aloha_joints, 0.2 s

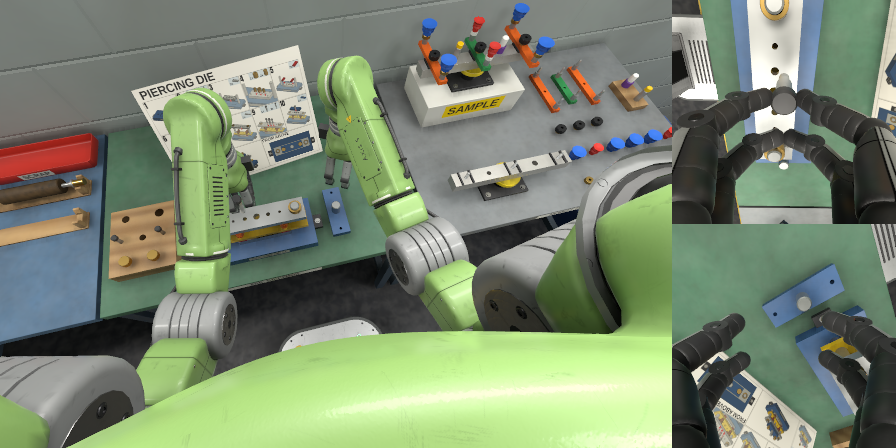R joints -10 -16 72 53 125 141 -16, 491 -127 190, 0 0 -100, -88 48 0, 61, tips 19 -38 146, 18 39 147, -18 39 147, -18 -39 147. L joints -13 -15 61 73 105 164 -61, 460 113 205, 0 1 -100, 100 0 0, 16, tips 18 16 146, 18 -16 146, -18 -7 143, -18 7 143. Torso joints 833. Base. Head -13 67. Camera 90 -14 835, 38 -9 -92, -23 -97 0
[-0.226, -0.268, 1.060, 1.273, 1.837, 2.860, -1.071, 0.13, 0.018, 0.016, 0.146, 0.018, -0.016, 0.146, -0.018, -0.007, 0.143, -0.018, 0.007, 0.143, -0.173, -0.271, 1.262, 0.918, 2.183, 2.462, -0.280, 0.48, 0.019, -0.038, 0.146, 0.018, 0.039, 0.147, -0.018, 0.039, 0.147, -0.018, -0.039, 0.147, 0.833, 0.000, 0.000, 0.000, -0.234, 1.171]

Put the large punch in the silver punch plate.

[-0.286, -0.260, 1.003, 1.320, 1.848, 2.857, -1.005, 0.01, 0.018, 0.007, 0.143, 0.018, -0.004, 0.142, -0.018, -0.004, 0.142, -0.018, 0.004, 0.142, -0.173, -0.270, 1.262, 0.918, 2.184, 2.461, -0.280, 0.49, 0.019, -0.038, 0.146, 0.018, 0.039, 0.147, -0.018, 0.039, 0.147, -0.018, -0.039, 0.147, 0.833, 0.000, 0.000, 0.000, -0.234, 1.170]
